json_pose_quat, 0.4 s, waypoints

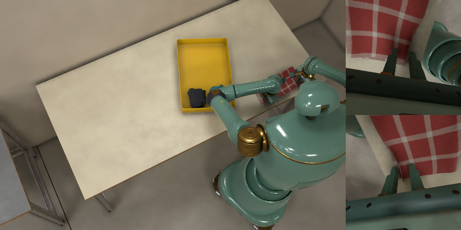R 393 -251 820, 0 0 -100, 99 14 0, 24. L 354 -42 823, 2 -12 -99, -99 -14 0, 25. Base. Camera -271 744 2679, 34 -14 -93, -30 -95 3
{"right": {"position": [0.393, -0.251, 0.820], "rotation": [0.001, 0.654, 0.756, -0.001], "gripper": 0.024}, "left": {"position": [0.354, -0.042, 0.823], "rotation": [0.041, 0.754, -0.654, 0.047], "gripper": 0.025}, "base": [0.000, 0.000, 0.000]}

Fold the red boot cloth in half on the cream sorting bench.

{"right": {"position": [0.355, -0.257, 0.828], "rotation": [-0.001, 0.654, 0.757, -0.004], "gripper": 0.040}, "left": {"position": [0.316, -0.048, 0.831], "gripper": 0.040}}
